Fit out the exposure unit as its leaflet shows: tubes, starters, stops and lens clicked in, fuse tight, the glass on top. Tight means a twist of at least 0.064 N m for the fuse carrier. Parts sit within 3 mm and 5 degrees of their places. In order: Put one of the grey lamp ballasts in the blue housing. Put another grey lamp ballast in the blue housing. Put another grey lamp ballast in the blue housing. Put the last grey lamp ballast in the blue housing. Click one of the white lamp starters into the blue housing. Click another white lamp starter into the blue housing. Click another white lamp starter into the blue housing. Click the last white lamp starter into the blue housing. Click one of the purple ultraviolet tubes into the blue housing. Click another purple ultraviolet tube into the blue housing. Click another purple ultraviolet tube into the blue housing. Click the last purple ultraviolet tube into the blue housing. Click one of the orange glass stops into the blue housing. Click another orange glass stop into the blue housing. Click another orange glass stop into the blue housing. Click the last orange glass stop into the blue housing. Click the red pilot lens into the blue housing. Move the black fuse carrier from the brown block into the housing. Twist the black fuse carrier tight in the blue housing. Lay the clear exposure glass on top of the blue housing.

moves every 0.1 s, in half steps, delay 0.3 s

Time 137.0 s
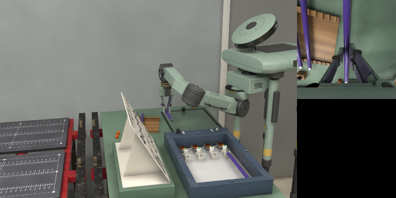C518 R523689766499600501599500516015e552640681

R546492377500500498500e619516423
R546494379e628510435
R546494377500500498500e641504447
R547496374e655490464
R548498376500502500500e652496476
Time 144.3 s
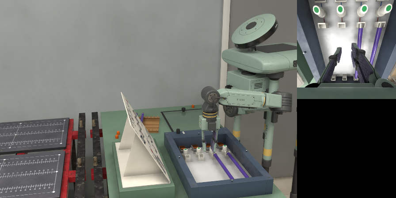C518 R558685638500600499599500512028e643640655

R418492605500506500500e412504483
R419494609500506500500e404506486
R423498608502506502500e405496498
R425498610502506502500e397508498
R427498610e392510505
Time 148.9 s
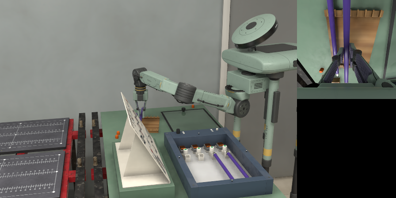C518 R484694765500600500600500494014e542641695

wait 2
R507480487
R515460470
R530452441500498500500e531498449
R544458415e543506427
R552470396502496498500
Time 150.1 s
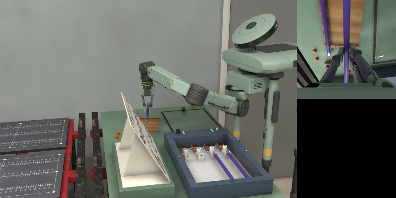C518 R497681740499600501600501496014e561639672

R559494385500494498500e603500445
R559496389500496498500e598508452
R561496387502496498500
R563498385502494498500
R563498385500494498500
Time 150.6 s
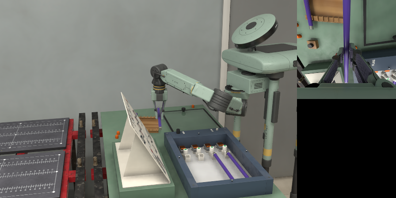C518 R512679710499600502600501501014e586641656

R559500389500494498500e597508482
R557502388500494498500e602484496
R557502388502494500500e597484502
R555502390e580504500
R557506388500496500500e570512501
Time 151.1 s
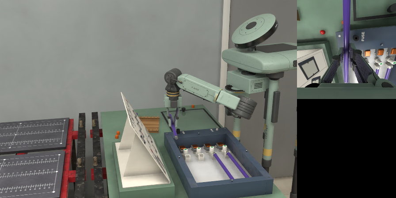C518 R527678683500600504600500506014e607645649

R557506390500494498500e567496509
R557506390500494500500e560492512
R559510387500496500500
R557516390500496500500
R555522392e533502507
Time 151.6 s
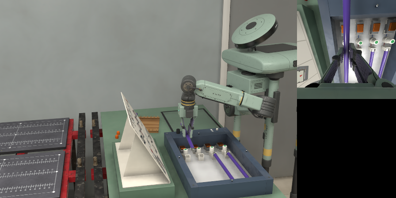C518 R542679653499600505599500510014e629644650

R554526396498496500500e527492509
R545534413e521504504
R533542434498498500500
R518544462
R505538485
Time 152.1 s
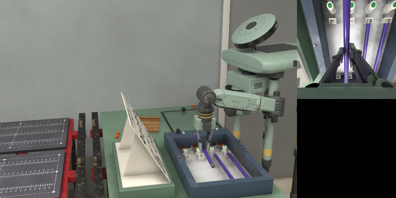C518 R557684624499600506599500514014e639645651

R500528498
R498518500500500500500
hold
R500502502
hold
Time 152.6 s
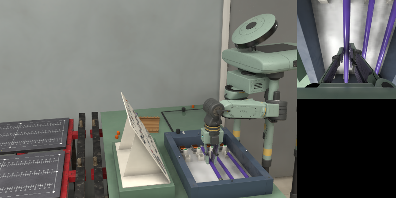C518 R562694615499600506599500515014e642650651

R500500500
hold
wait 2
R500508500
R498514502
R498518502
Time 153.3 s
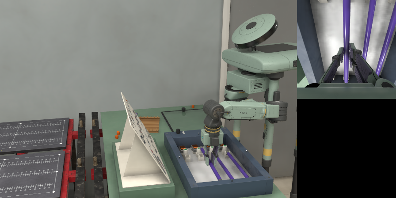C518 R562695615499600506599500515014e642651650

R500516500
R501512494
R503508488
R501508488496498498500
R501512490492498499500
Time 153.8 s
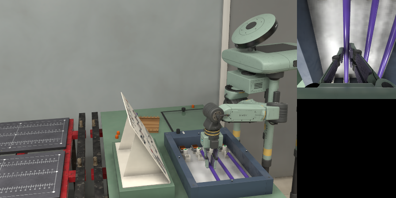C518 R562698615499600506599500515014e642653650

R503514492490500499500
R503512494492500499515
R503508494496500498505
hold
hold
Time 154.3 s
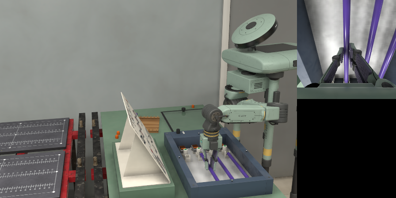C518 R562701615500600501599500515017e643653650

R500500500
R500504500
R500506502500500500480
hold
hold
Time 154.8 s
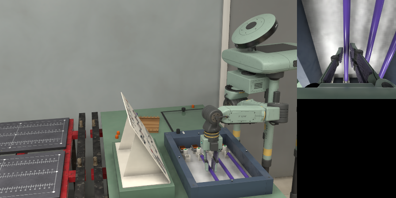C518 R562701614500600500599500515020e643653650

hold
R500502500
R500506500
R500508500
hold
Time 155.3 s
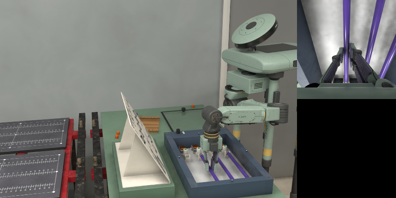C518 R562702615500600500599500515015e644653650

hold
R500506500
R500504500
hold
hold
R500504500500500500515
R500504500500500500513
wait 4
R498488504
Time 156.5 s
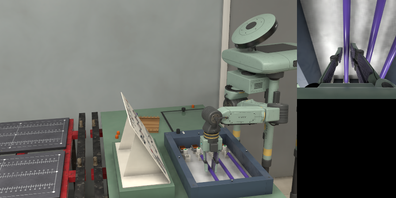C518 R562703615501600501599499515026e644654650

R495464509
R483450526
R467450554500502500500
R452460581
R442468598500504500500
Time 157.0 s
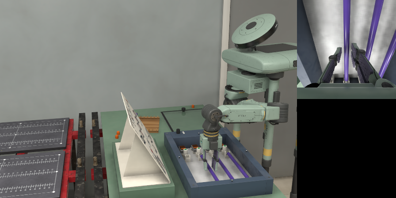C518 R561699615500600500599500515028e643652651

R437476607500504500500
R433482611500504500500
R431486614500504500500
R431490614502504502500e438474500
R435492611502506502500
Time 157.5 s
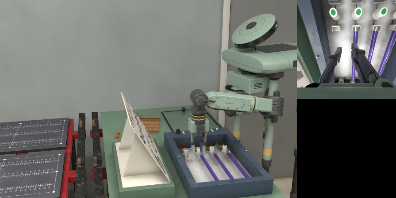C518 R549689637500600500599500513028e636645651

R435494613502506500500
R433494615502506500500
R431496614502506502500e403510500
R431498612500506502500e398512504
R431500612
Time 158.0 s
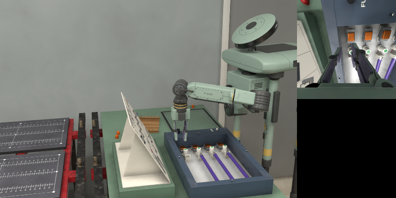C518 R531686667501600500600500508028e619638651

R433500611500504500500
R433500613502506502500e391510531
R431500616502506502500e387520538
R431504612502506500500
R433504609500506500500
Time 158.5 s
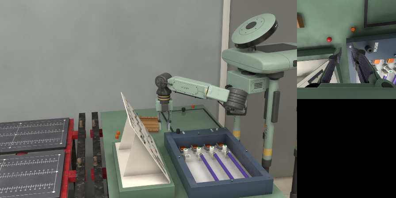C518 R513686697501600499600499504028e592637655

R431504612500506502500
R431504612
R431506614500504502500
R429508616500504502500
R433512611500504502500
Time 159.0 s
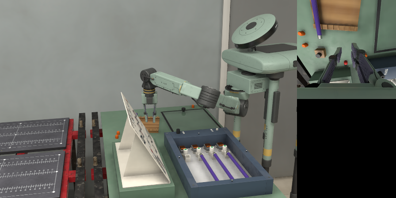C518 R495686727501600500600499498028e564638670

R440516599
R446522586500504504500
R462528558
R477534531
R489532509
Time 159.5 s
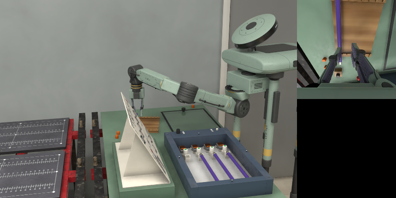C518 R478689757502600500600498495028e542640695

R496522500
R500512498
hold
R500502500
hold
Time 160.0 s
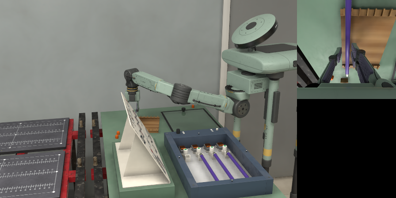C518 R473697765500600500600500494028e537645703

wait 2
R502504500
R504510502
R504518502
R504522502
R502526502
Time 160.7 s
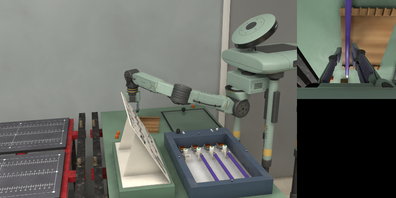C518 R473697765500600500600500494028e537645702

R500524502
R500520500
R502512500500500500472
hold
R500502500
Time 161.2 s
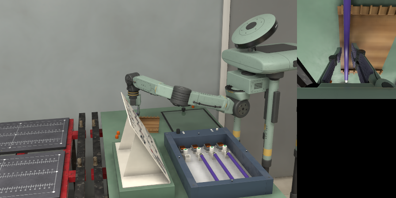C518 R473703766500600500600500494028e537647701

hold
hold
R500492500
R500480500
R500460500
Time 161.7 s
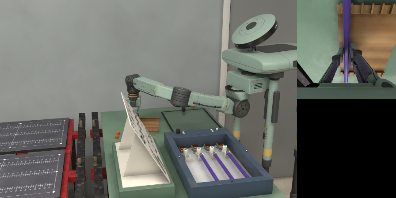C518 R474705766500600500600500494015e537648701

R500446502
R500448502
R500464500500500498500
R500480500
hold
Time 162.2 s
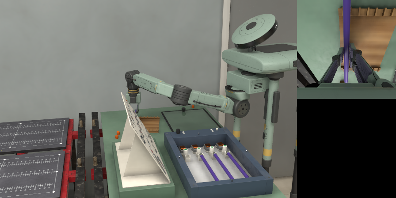C518 R473697766500600500600500494014e537645702

hold
hold
hold
R512482483
R526466463
R548462435502498500500
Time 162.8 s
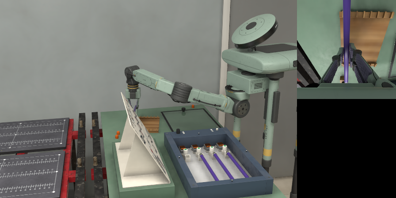C518 R474692766501600500600499494014e538643703

R565470413502496500500
R574478396
R577484390502496498500
R575488388502494496500
R573492384
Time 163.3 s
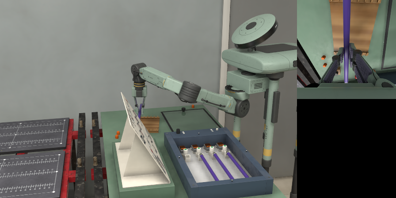C518 R485685751499600501600501496014e546638690

R571494386500496498500
R569496386502494498500
R565498385502494498500
R560498383502494498500e599514450
R560500381500494498500e598514458
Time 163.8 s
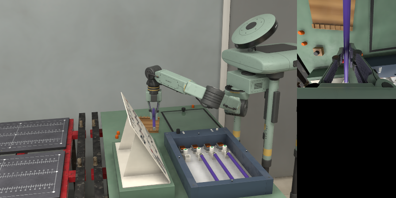C518 R504682721499600502600501500014e571638665

R560500377500494498500e599518464
R558502377502494498500
R554502378502494498500
R552502380500494500500
R550504378500494500500e580496498
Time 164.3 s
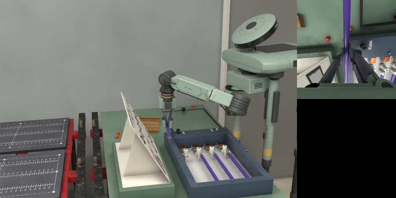C518 R520682689499600504600500505014e598642652

R547506374e571490503
R543504373500496500500e554502500
R541506371500494500500
R537506374500494500500e528498503
R537510372e521488506
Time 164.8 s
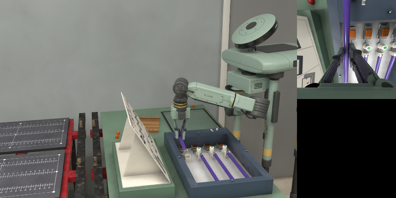C518 R535683653499600506599500511014e622646648

R535514376498496500500e508498501
R529522386498496500500e498512496
R521530407e493516495
R510534441498498500500e495518494
R503536474
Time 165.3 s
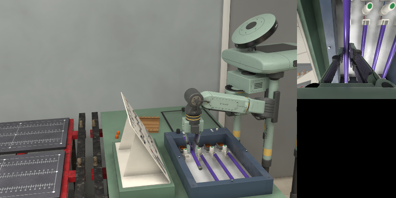C518 R544686621499600507599500515014e626647648

R499530492
R498520498
hold
R498502502
hold
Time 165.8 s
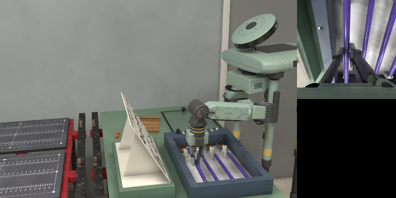C518 R546694612499600506599500515014e626651647

hold
hold
R500508500
R498518500
R498522500
R500518498
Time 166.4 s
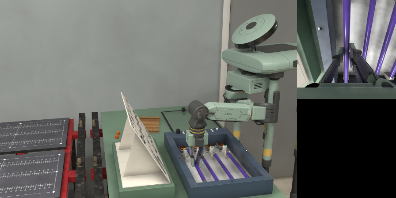C518 R545694613499600506599500515014e626651647

R501512494
R503508490
R503508490496500498500
R501512492492500499500
R501514494490500499500
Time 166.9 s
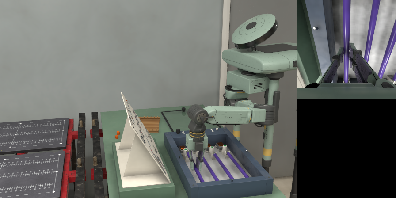C518 R545699612499600506599500515014e626654647

R501512494492500499515
R503508494496500498505
hold
hold
hold
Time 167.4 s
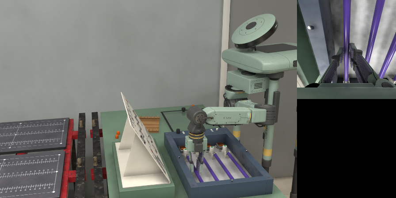C518 R545702612500600500599500515022e628654647

R500502502
R498506502500500500480
hold
hold
hold
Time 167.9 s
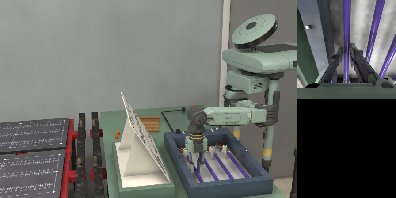C518 R545702612500600500599500515019e628654647

R500502500
R500504500
R498508500
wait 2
R498506500
R500504500
hold
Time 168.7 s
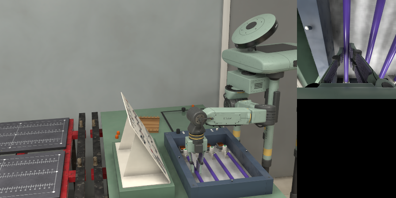C518 R545702612500600500599500515014e628654647

hold
R498504500500500500515
R498504500500500500513
hold
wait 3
R500486502
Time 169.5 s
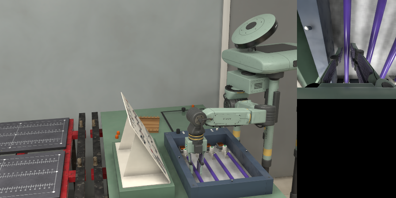C518 R545703612501600500599499515026e627654647

R499460506
R495442529
R488438562
R479446593
R469458610
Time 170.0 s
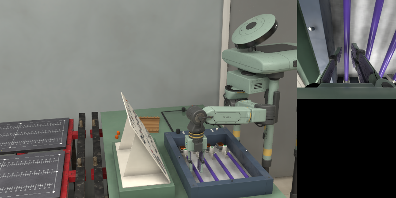C518 R545697613500600500599500515028e627651647

R462470619
R459476625
R454482623
R448486622
R440490621
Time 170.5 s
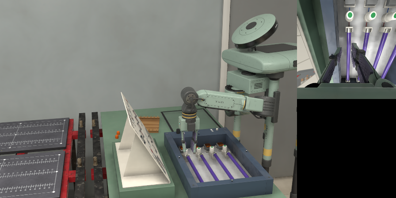C518 R539686637500600499599500515028e626644649

R435492615
R431494614502500502506
R427496612e403498514
R421500609e393508517
R414502603
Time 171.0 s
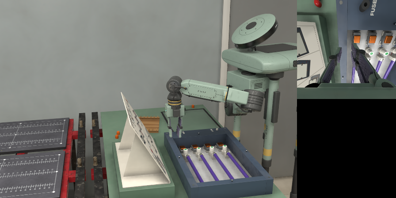C518 R523682671501600500599499515028e607637652

R413502595
R407502594
R403504590
R400506583
R397506577
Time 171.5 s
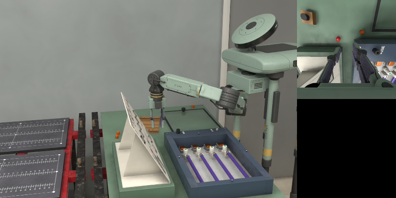C518 R501682699501600500599499515034e578636662

R393510575
R389516574
R388522566
R393528557
R408538546
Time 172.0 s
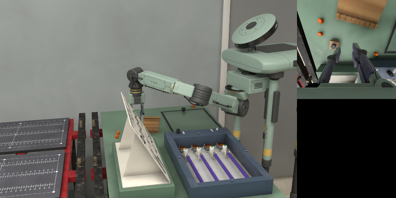C518 R477683719501600500599499515034e555638678

R435542529
R465542512
R486536499
R496526496
R498516496
